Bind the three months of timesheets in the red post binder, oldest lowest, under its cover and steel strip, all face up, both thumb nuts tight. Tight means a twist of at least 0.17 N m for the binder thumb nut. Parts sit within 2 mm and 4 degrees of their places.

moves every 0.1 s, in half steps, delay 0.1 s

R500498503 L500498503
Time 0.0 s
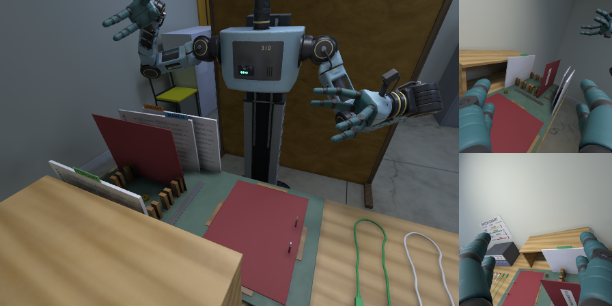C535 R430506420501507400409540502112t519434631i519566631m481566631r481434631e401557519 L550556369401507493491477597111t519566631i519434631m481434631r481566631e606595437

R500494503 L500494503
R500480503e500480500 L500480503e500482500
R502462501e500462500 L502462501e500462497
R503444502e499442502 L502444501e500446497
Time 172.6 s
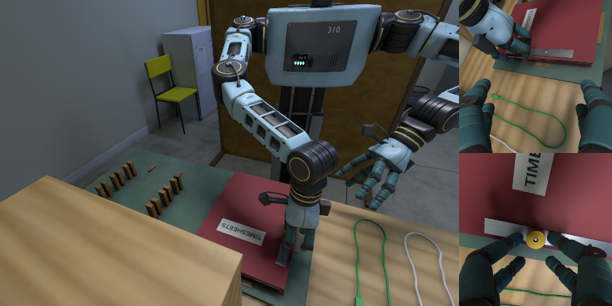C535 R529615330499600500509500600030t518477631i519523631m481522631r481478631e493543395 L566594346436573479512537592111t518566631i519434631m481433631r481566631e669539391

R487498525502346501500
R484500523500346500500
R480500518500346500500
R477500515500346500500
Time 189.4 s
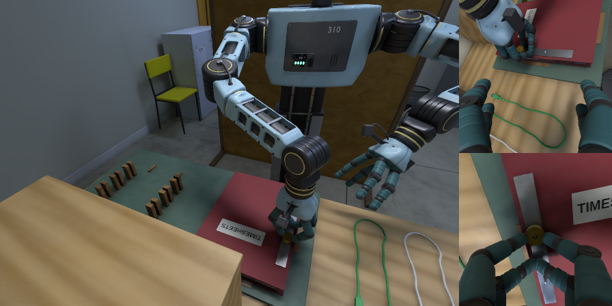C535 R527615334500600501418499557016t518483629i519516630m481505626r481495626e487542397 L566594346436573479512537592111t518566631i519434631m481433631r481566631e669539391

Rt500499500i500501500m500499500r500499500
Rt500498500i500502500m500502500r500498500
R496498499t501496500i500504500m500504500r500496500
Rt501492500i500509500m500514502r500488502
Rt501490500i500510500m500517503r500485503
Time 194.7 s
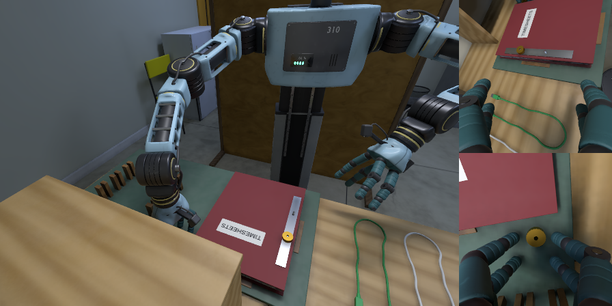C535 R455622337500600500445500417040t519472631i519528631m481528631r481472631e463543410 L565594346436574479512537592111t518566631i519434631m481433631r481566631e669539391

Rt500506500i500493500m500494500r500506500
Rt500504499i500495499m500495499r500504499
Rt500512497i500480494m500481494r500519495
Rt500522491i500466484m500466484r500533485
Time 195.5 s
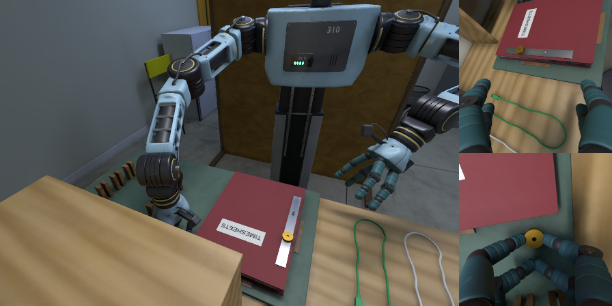C535 R455623337500600500445500417017t519482629i519515629m481504624r481495625e463543410 L565594346436574479512537592111t518566631i519434631m481433631r481566631e669539391

Rr500524484
Ri500462475
hold
hold
R502490501
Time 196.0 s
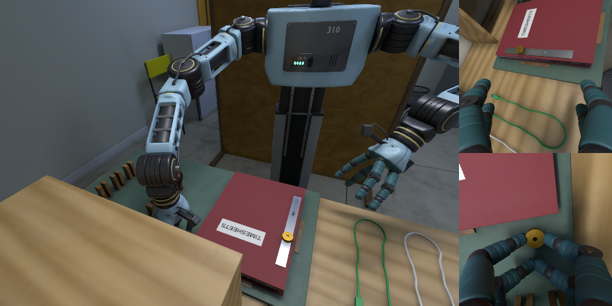C535 R455623337500600500445500417017t519483629i519516629m481504625r481495625e463543410 L565594346436574479512537592111t518566631i519434631m481433631r481566631e669539391

R500480503
R500456503
R505434503500498500500
R518418503500492500500
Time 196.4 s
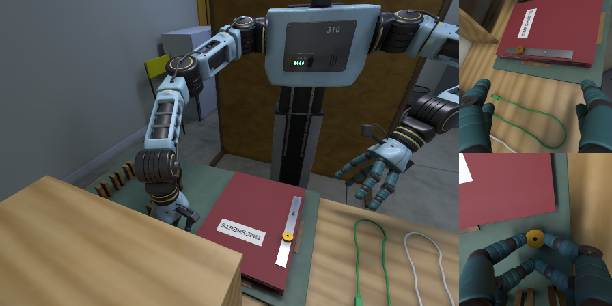C535 R455619337500600500445500417017t519483629i519516629m481504625r481495625e462542411 L565594346436574479512537592111t518566631i519434631m481433631r481566631e669539391

R538418505503484500500
R573436508504470498500
R609458509504456498500
R638480513504444498500e516486482
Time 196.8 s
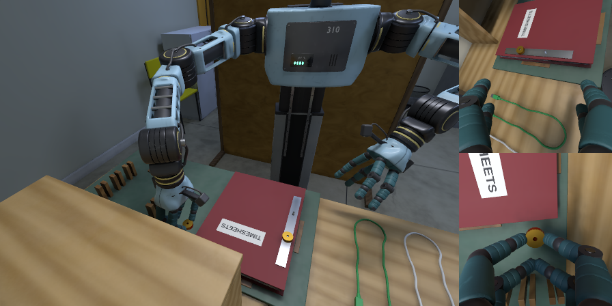C535 R462607338500600501454500411017t519483629i519516629m481504625r481495625e458537413 L565594346436574479512537592111t518566631i519434631m481433631r481566631e669539391

R654490515504438498500
R664496519504434498500
R666500523504432498500
R666500526501432498500
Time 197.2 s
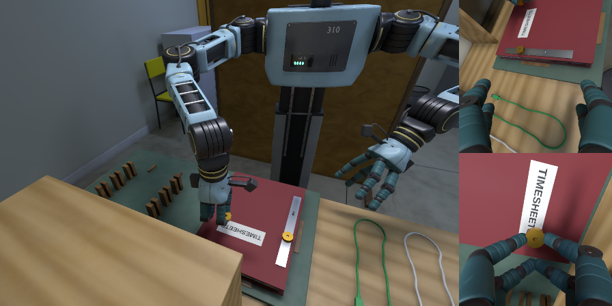C535 R487606339499600502486502401017t519483629i519516629m481504625r481495625e461535410 L565594346436574479512537592111t518566631i519434631m481433631r481566631e669539391

R665500527500432497500
R659498528497434498500
R648498527497440498500
R619498523497450498500
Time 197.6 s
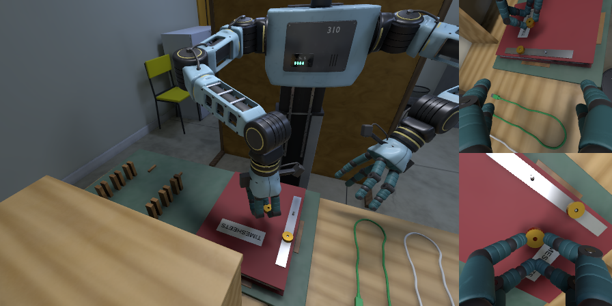C535 R513606343499600502523502403017t519483629i519516629m481504625r481495625e468536404 L565594346436574479512537592111t518566631i519434631m481433631r481566631e669539391

R586498517497464498500
R550500513
R524500507500490497500
hold
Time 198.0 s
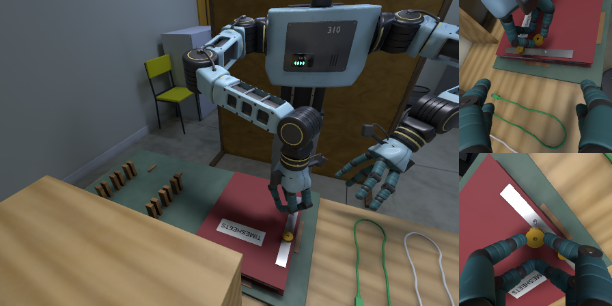C535 R526606345499600500542500409017t519483629i519516629m481504625r481495625e475536400 L566594346436573479512537592111t518566631i519434631m481433631r481566631e669539391

hold
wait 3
R498498503
R496498502
Rt500524489i500461473
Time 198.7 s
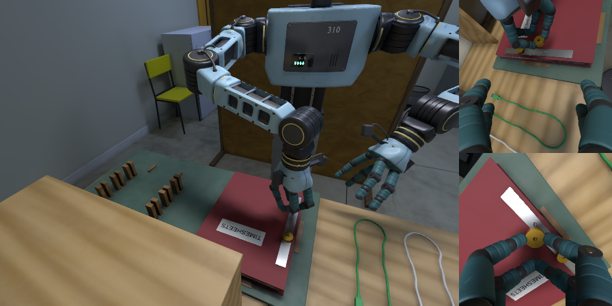C535 R527606345500600500543500409017t519483629i519516629m481504625r481495625e475536400 L565594346436573479512537592111t518566631i519434631m481433631r481566631e669539391

hold
hold
R500506503
R504514505
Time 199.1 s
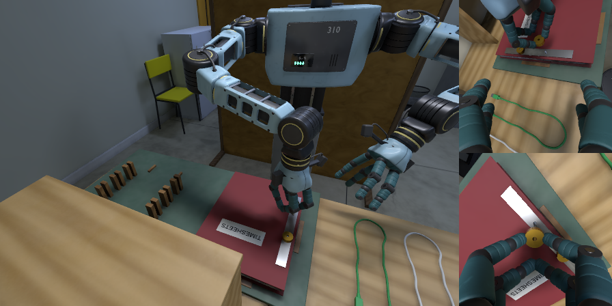C535 R527606345500600500542500409017t519482629i519516629m481504625r481495625e475536400 L565594346436573479512537592111t518566631i519434631m481433631r481566631e669539391

R505524506
R508530506
R507528505497500500500
R504520505
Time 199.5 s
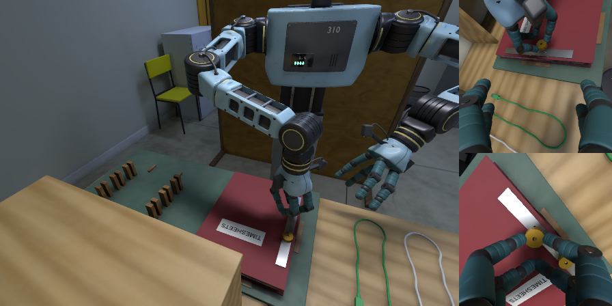C535 R528610346500600500542500409017t519482629i519516629m481504625r481495625e476538400 L565594346436573479512537592111t518566631i519434631m481433631r481566631e669539391

R502512504
R500508503
R500506503500500500500
hold
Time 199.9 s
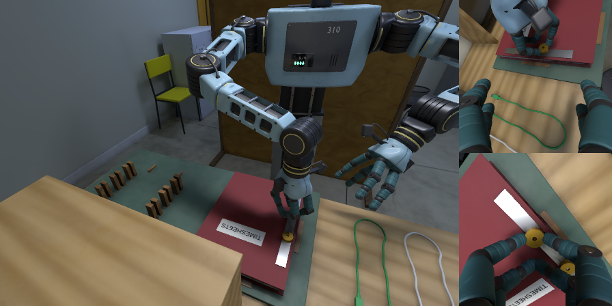C535 R528612346500600499542500409017t519482629i519516629m481504625r481495625e476539400 L565594346436573479512537592111t518566631i519434631m481433631r481566631e669539391

R500502500
R497500500
R496500502
R495500504
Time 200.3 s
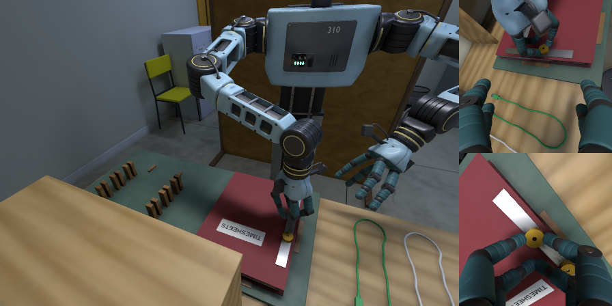C535 R528613346500600500543500409017t519482629i519516629m481504625r481495625e477539400 L565594346436573479512537592111t518566631i519434631m481433631r481566631e669539391

R498500506
R501502506
hold
R500502503
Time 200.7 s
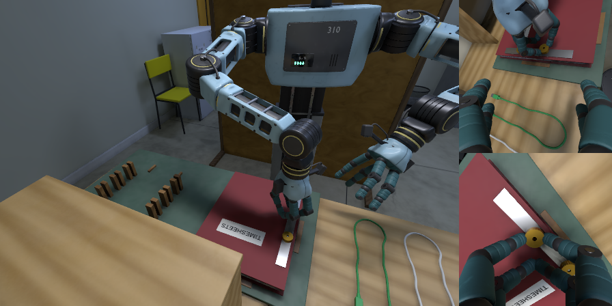C535 R528613346500600500542500409017t519482629i519516629m481504625r481495625e477540400 L565594346436573479512537592111t518566631i519434631m481433631r481566631e669539391

R499502502
hold
hold
hold
R496502509500546500500
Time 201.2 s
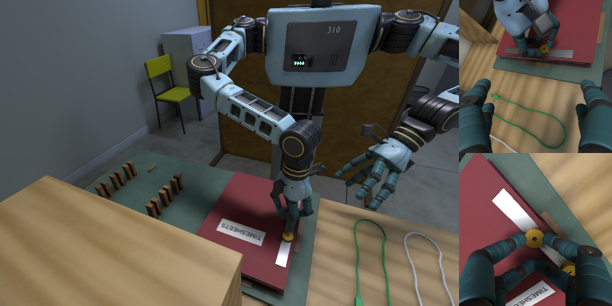C535 R528614346500600500542500409017t519482629i519516629m481504625r481495625e477540400 L565594346436573479512537592111t518566631i519434631m481433631r481566631e669539391

R496506517500594500500
R496506522500630500500
R498504523498644499500
R503500524498648499500
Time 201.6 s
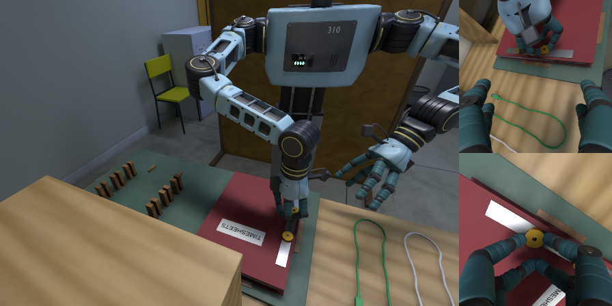C535 R528615348499600500505500400017t519482629i519516629m481504625r481495625e476541401 L565594346436573479512537592111t518566631i519434631m481433631r481566631e669539391

R508500523498650499500
R512500521501650498500
R516500516501650498500
R518500513500652500500
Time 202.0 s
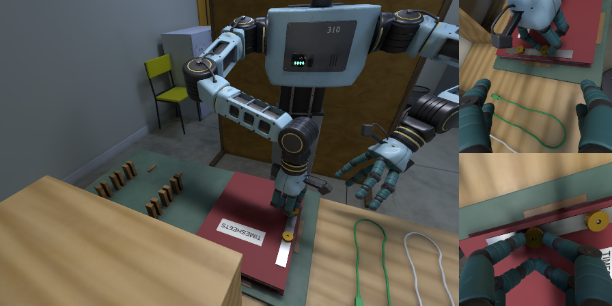C535 R529615351500600499430500429017t518482629i519515629m481504625r481495625e474543402 L566594346436573479512537592111t518566631i519434631m481433631r481566631e669539391

R519500508500652500500
R520500502500652500500
R520500500500652500500
R519500494500652500500
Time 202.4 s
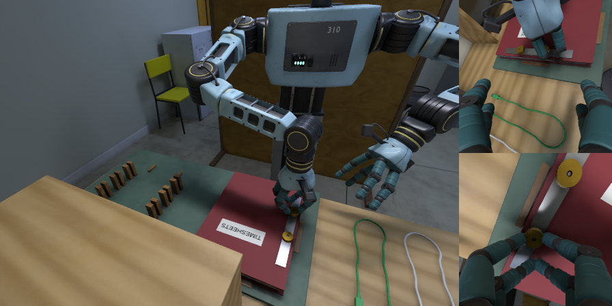C535 R532615353500600500400500504017t518482629i519515629m481504625r481495625e475545402 L566594346436573479512537592111t518566631i519434631m481433631r481566631e669539391

R517500490500652500500
R513500485500652500500
R510500483500650500500
R504500481499650502500
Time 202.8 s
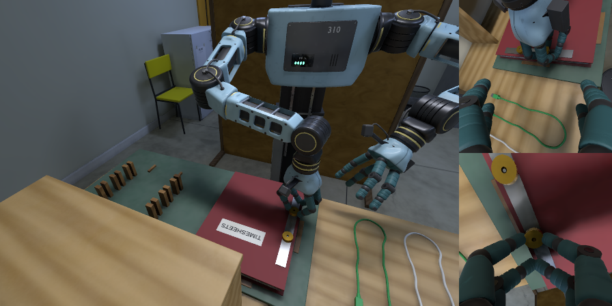C535 R536615351500600500437500577017t518482629i519515629m481504625r481495625e479548402 L566594346436573479512537592111t518566631i519434631m481433631r481566631e669539391

R501500478499652502500
R495500479499652502500
R491500479498652499500
R486500482498652499500
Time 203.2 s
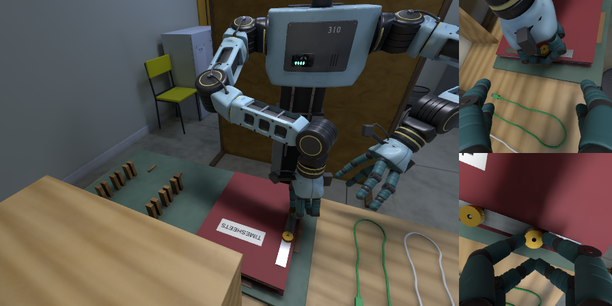C535 R537615348500600500515500599017t518482629i519515629m481504625r481495625e482551401 L566594346436573479512537592111t518566631i519434631m481433631r481566631e669539391

R482500484500650500500
R478500486500650500500
R474500491500650500500
R474500496500652500500
